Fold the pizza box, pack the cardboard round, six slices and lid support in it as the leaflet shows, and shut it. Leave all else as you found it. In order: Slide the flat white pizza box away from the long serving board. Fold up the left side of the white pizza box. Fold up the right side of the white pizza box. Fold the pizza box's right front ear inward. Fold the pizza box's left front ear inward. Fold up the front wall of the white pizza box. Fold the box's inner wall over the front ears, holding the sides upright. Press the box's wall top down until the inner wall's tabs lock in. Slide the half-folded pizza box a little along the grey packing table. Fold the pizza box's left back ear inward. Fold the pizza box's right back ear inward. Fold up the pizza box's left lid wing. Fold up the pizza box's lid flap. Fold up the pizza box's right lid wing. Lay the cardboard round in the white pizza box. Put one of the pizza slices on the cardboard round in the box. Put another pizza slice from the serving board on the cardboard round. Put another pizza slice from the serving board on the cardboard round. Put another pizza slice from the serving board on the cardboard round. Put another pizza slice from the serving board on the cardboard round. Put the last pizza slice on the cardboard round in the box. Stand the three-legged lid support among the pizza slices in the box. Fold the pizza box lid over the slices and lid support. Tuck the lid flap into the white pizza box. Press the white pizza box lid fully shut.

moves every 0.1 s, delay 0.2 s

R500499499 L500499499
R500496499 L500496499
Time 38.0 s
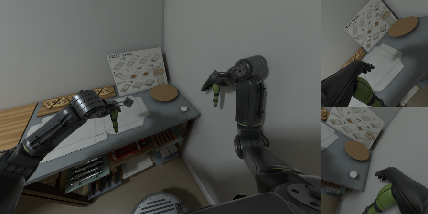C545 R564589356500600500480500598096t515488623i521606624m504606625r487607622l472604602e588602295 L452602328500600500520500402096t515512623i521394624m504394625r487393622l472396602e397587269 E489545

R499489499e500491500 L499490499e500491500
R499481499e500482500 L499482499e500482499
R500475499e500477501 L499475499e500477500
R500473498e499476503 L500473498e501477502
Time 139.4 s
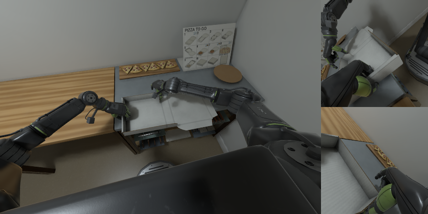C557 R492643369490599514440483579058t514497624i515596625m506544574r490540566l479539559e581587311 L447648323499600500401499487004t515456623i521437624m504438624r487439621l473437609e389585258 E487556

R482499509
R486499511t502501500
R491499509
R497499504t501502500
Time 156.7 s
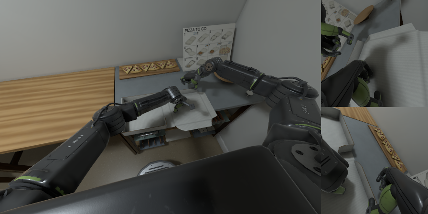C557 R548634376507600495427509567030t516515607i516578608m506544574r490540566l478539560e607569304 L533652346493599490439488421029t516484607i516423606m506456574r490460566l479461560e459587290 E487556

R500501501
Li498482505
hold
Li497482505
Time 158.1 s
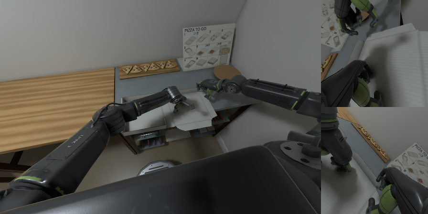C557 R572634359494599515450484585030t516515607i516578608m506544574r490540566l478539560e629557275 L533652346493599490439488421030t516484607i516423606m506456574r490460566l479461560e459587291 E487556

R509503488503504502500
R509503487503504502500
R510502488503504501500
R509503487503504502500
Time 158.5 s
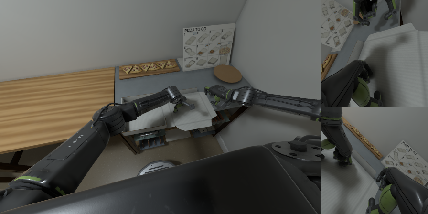C557 R578635352491597522457476587030t516515607i516578608m506544574r490540566l478539560e632552270 L533652346493599490439488421030t516484607i516423606m506456574r490460566l479461560e459587291 E487556

R509504485504504502500
R510505483504504502500
R509505483505504502500
R509506483505504502500
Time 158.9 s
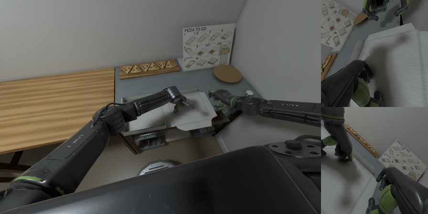C557 R583636345490595529464469588030t516515607i516578608m506544574r490540566l478539560e633548266 L533652346493599490439488421030t516484607i516422606m506456574r490460566l479461560e459587291 E487556

R509510483505505502500
R508523484504505503500
R506534489504503502500
R502537499
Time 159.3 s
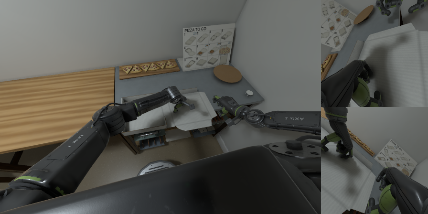C557 R587642337489592537471462588030t516515607i516578608m506544574r490540566l478539560e633548266 L533652346493599490439488421030t516484607i516422606m506456574r490460566l479461560e459587291 E487556

R498532510500501500500 Li498483505
R496518519
R497502521
R499493513 Li498483505
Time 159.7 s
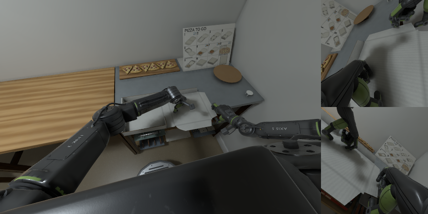C557 R587655340488591539473460587030t516515607i516578608m506544574r490540566l478539560e630559271 L533652346493599490439488421030t516484607i516422606m506456574r490460566l479461560e459587291 E487556

R500490505
R500488501 Li498484505
R499487501
R497485501t499501499
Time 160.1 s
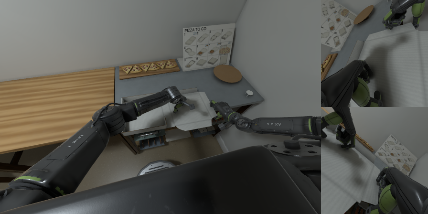C557 R586652343489592539473460587031t516515608i516578608m506544574r490540566l478539560e631558271 L533652346493599490439488421030t516484607i516422606m506456574r490460566l479461560e459587291 E487556

R493484499
R490484498500500500500t500502498
R487486498
R485490498t502503497
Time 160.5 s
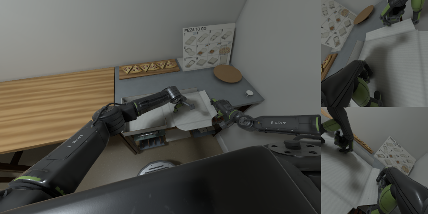C557 R584647343489591539473459587032t515514608i516578608m506544574r490540566l478539560e631555269 L533652345493599490439488421030t516484607i516422606m506456574r490460566l479461560e458587290 E487556

R483494497
R483497497 Li498485506
R483501498t504501498
R485504498t505499499
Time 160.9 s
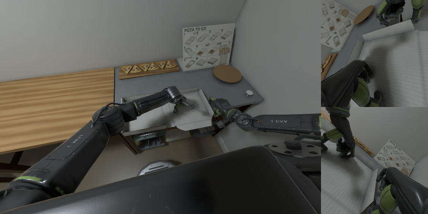C557 R579644342489591540473459587029t513517606i516578608m506544574r490540566l478539560e631555269 L532652346493599490439488421030t516484607i516422606m506456574r490460566l479461560e458587290 E487556

R488504498
R492503499t506497500 Li498486506
R498500500t506497500
R506493501
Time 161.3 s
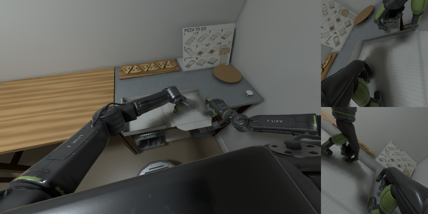C557 R575644341489591539472459587028t514518606i516578608m506544574r490540566l478539560e631557271 L533652346493599490439488421030t516484607i516422606m506456574r490460566l479461560e458587290 E487556

R513486501t504497500
R515480496
R513480492
R507488495t498499500 Li498487506
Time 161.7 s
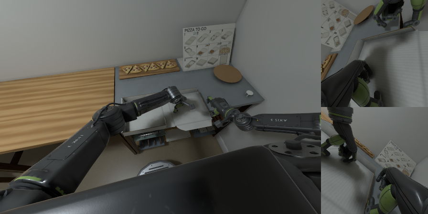C557 R579640341489591539473459587030t519516607i516578608m506544574r490540566l478539560e632550267 L533652346493599490439488421030t516484607i516422606m506456574r490460566l479461560e458587290 E487556

Rt497500500
Rt496500500
hold
Rt499500500
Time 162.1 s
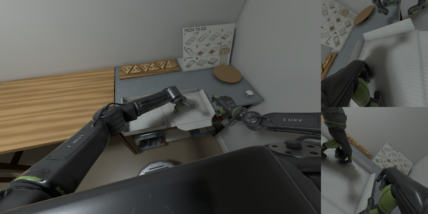C557 R581635339488591539473459587031t517515607i516578608m506544574r490540566l478539560e633547265 L533652346493599490439488421030t516484607i516422606m506456574r490460566l479461560e459587291 E487556

hold
R491502490500498500500
R479505476500494500500
R472506467500492500500 Li498487506
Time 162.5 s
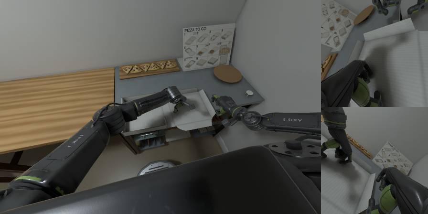C557 R580636338488591539472459587030t516515607i516578608m506544574r490540566l478539560e633547265 L533652346493599490439488421030t516484607i516422606m506456574r490460566l479461560e459587290 E487556

R471507465500492500500
R473511467500493500500 Li498488506
R475516470499494500500
R481524479499495500500
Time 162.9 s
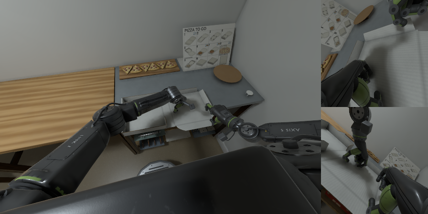C557 R567640321483591537461459582030t516515607i516578608m506544574r490540566l478539560e633549266 L533652346493599490439488421030t516484607i516422606m506456574r490460566l479461560e459587291 E487556

R489531490500497500500
R495530502
R497524511
R496514517
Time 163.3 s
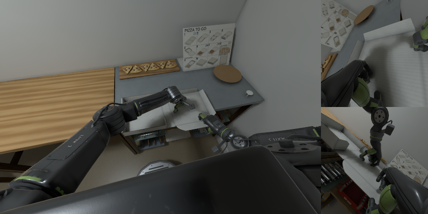C557 R563651317482591537458459581030t516515607i516578608m506544574r490540566l478539560e631561270 L533652346493599490439488421030t516484607i516422606m506456574r490460566l479461560e459587290 E487556

R495505521
R497496515
R499489504
R500486499
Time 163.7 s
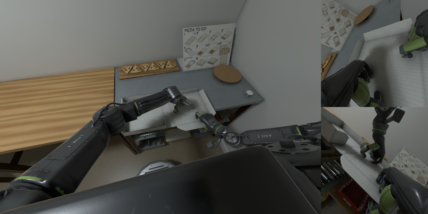C557 R561655324482591536458459581030t516515607i516578607m506544574r490540566l478539560e629565272 L533652346493599490439488421030t516484607i516423606m506456574r490460566l479461560e459587290 E487556

R499487500
R499487502
R498484503t499502498
R498483506t499504497
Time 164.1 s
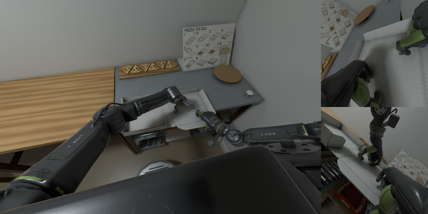C557 R561650324482591537458459581033t516513609i516578608m506544574r490540566l478539560e630561271 L533652346493599490439488421030t516484607i516423606m506456574r490460566l479461560e459587290 E487556

R497484509
R496485512t500505496
R495487515
R495490517t500506495
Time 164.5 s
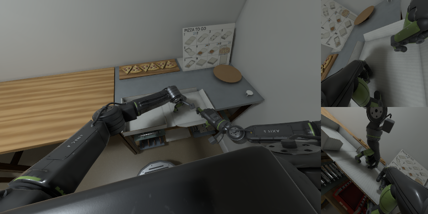C557 R560645327482591537458459581033t515513609i516578608m506544574r490540566l478539560e630559271 L533652346493599491439488421030t516484607i516422606m506456574r490460566l479461560e458586291 E487556

R495492517
R495496517t499505496 Li499492506
R496500518
R497504518 Li499494506
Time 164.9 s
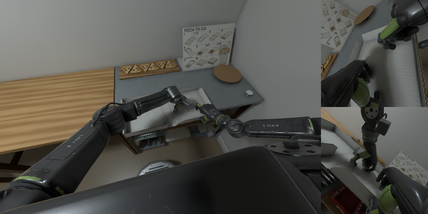C557 R559643332482591536458459581029t517516607i516578608m506544574r490540566l478539560e630559272 L532652346493599491440488421032t516484607i516418607m506456574r490460566l479461560e458587291 E487556

R497507516 Li499495506
R498510513t498500498 Li499496506
R499512510t498498499
R499512507 Li500496506
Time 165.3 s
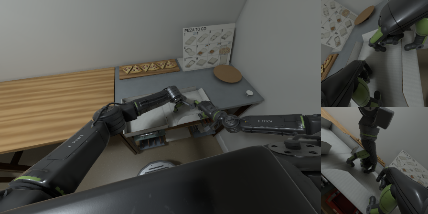C557 R558646338482591537458459581026t516520605i516578608m506544574r490540566l478539560e629563274 L533652346493599491440489421031t516484607i516419607m506456574r490460566l479461560e459586291 E487556

R500511505t499496500
R501509503t499496500 Li500496506
R501508502t499495500 Li500497506
R501508501
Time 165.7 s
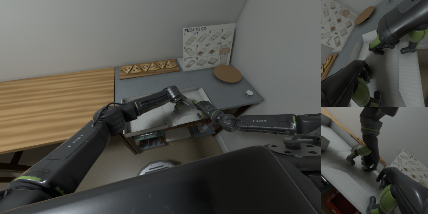C557 R558648340482591537458459581027t516518606i516578608m506544574r490540566l478539560e628566275 L533652346493599491439489421031t516484607i516420608m506456574r490460566l479461560e459586291 E487556

R501508500t499495500 Li500498505
R501501498
R502491495t499494500 Li500499505
R503482488
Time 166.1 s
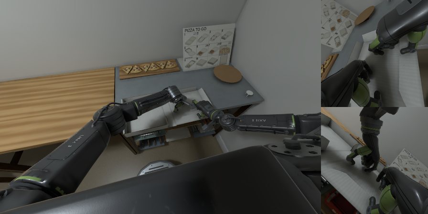C557 R558648340482592536458460581029t515517607i516578608m506544574r490540566l478539560e628565275 L533652346493599491439489421031t516484607i516420608m506456574r490460566l479461560e459586291 E487556

R505479481
R505478475
R505476473t501499499
R504483481t501501499
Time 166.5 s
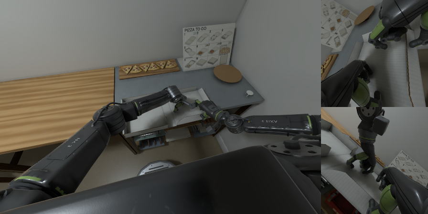C557 R559639332482591537458459581032t515514607i516578608m506544574r490540566l478539560e631556270 L533652346493599491439489421030t516484607i516421608m506456574r490460566l479461560e459586290 E487556

R501493492t501502500 Li500497505
hold
Li500498505
hold
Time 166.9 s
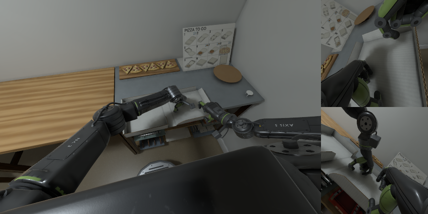C557 R561635327482591537458459581030t516515607i516578608m506544574r490540566l478539560e632551267 L533652346493599491440488421031t516484607i516421608m506456574r490460566l479461560e459586290 E487556

hold
R482497495500496500500 L494491494
R464495490500493500500 L493469494
R458493488500492500500 L492452497i500501500
R457493486500491500500 L486449496499498500500i500503496e479472514
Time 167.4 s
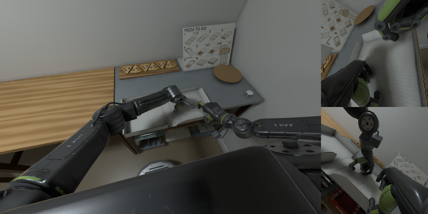C557 R555634326480591536455459579030t516516607i516578608m506544574r490540566l478539560e631554268 L531648345491599489440486421032t516484607i516419612m506456574r490460566l479461560e456584291 E487556

R456493486500491500500e492521517 L471462492500495500500e466474512
R454493486500492500500 L457477488500494501500i500501497e456486504
R451495486500494500500 L450488486499493500500e451496496
R449499485500497500500 L449493487499492500500i500500499e453499492
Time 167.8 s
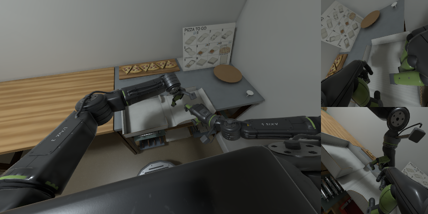C557 R533631319475591532444459572030t516516607i516578608m506544574r490540566l478539560e627564275 L520630342491599488445485418030t516484607i516422608m506456574r490460566l479461560e440575295 E487556

R448500485 L448495486499492500500e454500488
R449500484500499500500 L449495485499492500500e457504484
R448500483 L448495485499492500500e457505480
R447501484 L447495485500492500500e457501478
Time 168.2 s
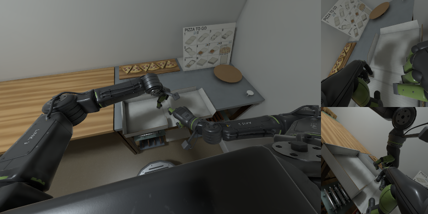C557 R514631313474591531442460571030t516516607i516578608m506544574r490540566l478539560e613583288 L501627337493599487454485413030t516484607i516422607m506456574r490460566l479461560e420576289 E487556

R445501484 L447494486500492501500
R445503484 L447494487500492501500
R449506485e442530505 L447496487499492500500
R456510488e451522502 L449496487499492500500
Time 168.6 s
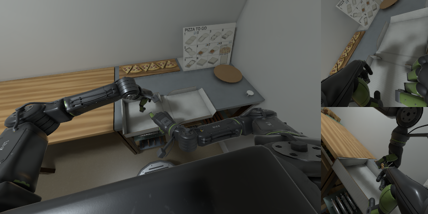C557 R491632307474592531441460570030t516516607i516578608m506544574r490540566l478539560e589602295 L478625331494599486465485408030t516484607i516422607m506456574r490460566l479461560e401575278 E487556

R472519494e472514497 L450495487500492500500
R489527501e492507494 L450495486500492500500
R497523510e500501498 L450494488500492500500
R497515517e500497503 L451495489499492501500
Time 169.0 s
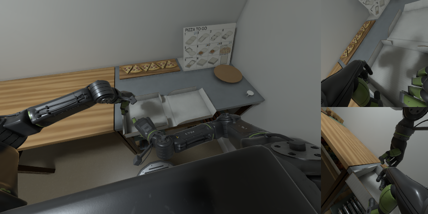C557 R475639303475592531441460570030t516516607i516578608m506544574r490540566l478539560e576609294 L456624325497599486477485404030t516484607i516422607m506456574r490460566l479461560e387572263 E487556

R495506523e498494508 L450495488499492501500
R493501525e496493510 L453494489500493500500
R493499525e495493510 L471496493500496500500
R494498526t500500499e496492510 L491497497
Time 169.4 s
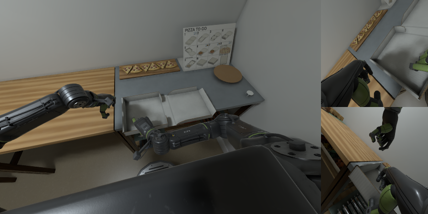C557 R473645311475592531441460570030t516516607i516578608m506544574r490540566l478539560e574607297 L433622320498599485489485402030t516484607i516422607m506456574r490460566l479461560e376566246 E487556

R496499526e496492510
R497497524e496492509
R499491513e498494507
R501482500e500494506
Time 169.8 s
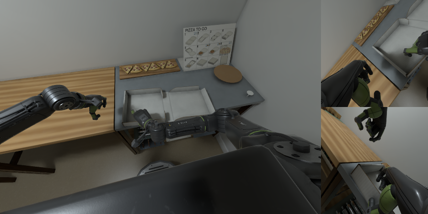C557 R470645323475592531441460570030t516516607i516578608m506544574r490540566l478539560e573603301 L428621319499599485491485402030t516484607i516422607m506456574r490460566l479461560e376565245 E487556

R502466497e500489510 L501499498
R502455498e499485514
R502469499
hold
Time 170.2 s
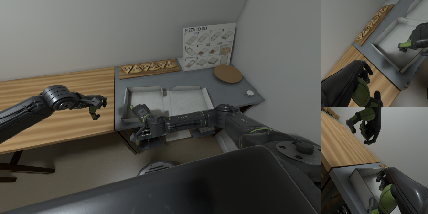C557 R470634325474591531442459570030t516516607i516578608m506544574r490540566l478539560e573599305 L428621319498599485491485402030t516484607i516422607m506456574r490460566l479461560e376565244 E487556

hold
hold
R501499499
hold
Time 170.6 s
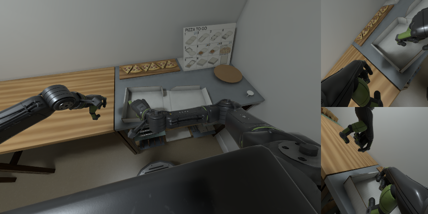C557 R470629324474592531441460570030t516516607i516578608m506544574r490540566l478539560e573598306 L428621319498599485491485402030t516484607i516422607m506456574r490460566l479461560e376565244 E487556

R501498499 L502499500
R502497499 L503499500
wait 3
R491498518499498499500t499495509i499509514 L487500516499494502500t499505509i499491514
R481496537498496497500t499488516i499514518 L474502534498488505500t499512516i499485518
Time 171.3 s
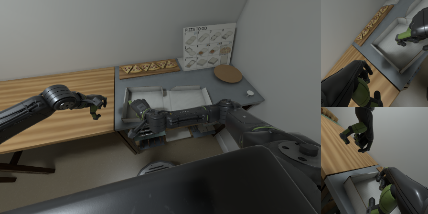C557 R470628324474591531441460570030t516516607i516578608m506544574r490540566l478539560e573598306 L429621319498599485491485402030t516484607i516422607m506456574r490460566l479461560e376565245 E487556

R476495545497495497500t497485515e480476521 L471503541498487505500t499516515
R476495544496494497500t500488509 L472502540499487505500t501511508
R477494543497494497500t502494503i501504501 L472500539499486506500t501506503i501497501
R477494542497495497500t501498501 L472499537499486506500i500498500e516497529
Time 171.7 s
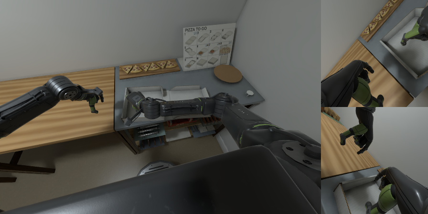C557 R461628340477594526436465568050t514503623i515592625m506544574r490540566l478539560e565589314 L418622333496598481508482402051t515498623i515406625m506456574r490460566l479461560e380567255 E487556

R477494541497495497500t501498500i500503500 L472499537499487506500t501502500
R476495541497494497500t499498500 L471500538499487506500t499501500
R476496542497494497500 L472501539499486506500
R478495539497495498500 L474501537499487506500
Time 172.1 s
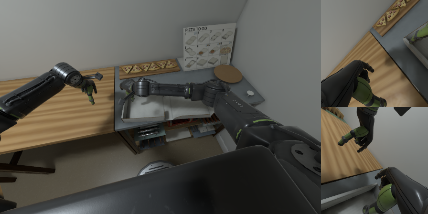C557 R451626358480596520428472564056t516499624i515596625m506544574r490540566l478539560e551579319 L405623349492597477529480406056t517502625i515404625m506456574r490460566l479461560e389566268 E487556

R487495523e472484501 L485499522500492504500
R497496507 L497498506
hold
hold
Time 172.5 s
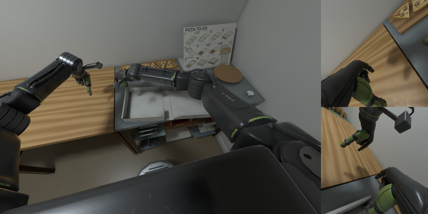C557 R443625371482597515424477561057t515497625i515596625m506544574r490540566l478539560e541572319 L396624361490596474544480412056t515502625i515404625m506456574r490460566l479461560e397565276 E487556

R501499498
hold
L500500500
hold
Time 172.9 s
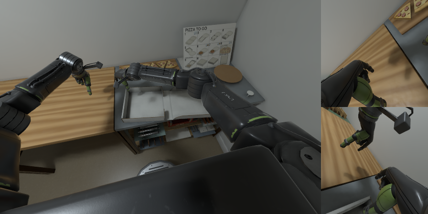C557 R443625371482597515424476561057t515497625i515596625m506544574r490540566l478539560e540572320 L395624362490596474544481412057t515502625i515404625m506456574r490460566l479461560e397565277 E487556

hold
L502498499
hold
hold
B501499497
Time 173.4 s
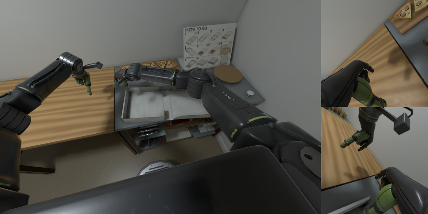C557 R443625371482597515424476561057t515497625i515596625m506544574r490540566l478539560e540572320 L395624362490596474544481412057t515502625i515404625m506456574r490460566l479461560e397566277 E487556

B504495490
B509488480
B513482469
B517477459
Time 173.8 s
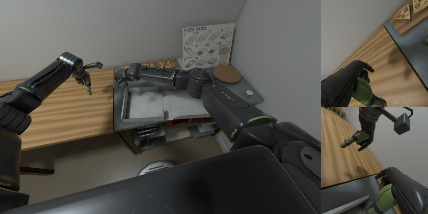C557 R443625371482597515424476561057t515497625i515596625m506544574r490540566l478539560e543572321 L396624362490596475544482412057t515502625i515404625m506456574r490460566l479461560e400566280 E487556

B521472450
B524467442
B526463435
B528459430
